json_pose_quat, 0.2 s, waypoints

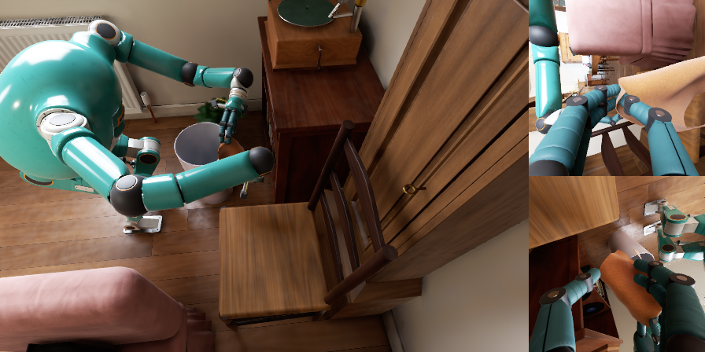R 581 -298 715, -23 40 -89, -94 14 31, 47, tips 0 -32 146, 12 32 147, -12 32 147. L 541 -178 767, -31 -90 -32, 11 30 -95, 0, tips 0 7 146, 12 -3 146, -12 -4 148. Camera 601 -812 1502, 6 55 -84, 100 -10 0
{"right": {"position": [0.581, -0.298, 0.715], "rotation": [0.036, -0.611, 0.755, 0.234], "gripper": 0.047, "thumb": [0.000, -0.032, 0.146], "index": [0.012, 0.032, 0.147], "middle": [-0.012, 0.032, 0.147]}, "left": {"position": [0.541, -0.178, 0.767], "rotation": [0.096, -0.137, -0.800, 0.576], "gripper": 0.000, "thumb": [0.000, 0.007, 0.146], "index": [0.012, -0.003, 0.146], "middle": [-0.012, -0.004, 0.148]}}

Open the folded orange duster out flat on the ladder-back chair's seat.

{"right": {"position": [0.559, -0.276, 0.703], "rotation": [0.028, -0.633, 0.724, 0.272]}, "left": {"position": [0.534, -0.164, 0.767], "rotation": [0.119, -0.169, -0.794, 0.572], "thumb": [0.000, -0.019, 0.131], "index": [0.012, 0.015, 0.136], "middle": [-0.012, 0.019, 0.135]}}
